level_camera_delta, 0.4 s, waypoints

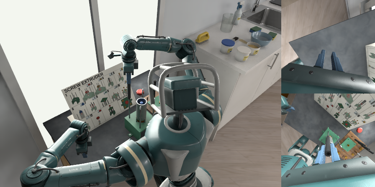R -44 720 878, -1 100 0, -4 0 100, 17. L -259 1006 636, 0 100 1, -13 -1 99, 22. Base. Camera 1090, 1 68 73, 100 -2 0

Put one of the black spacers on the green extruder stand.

R500520500500501499483 L501499500 B500500500
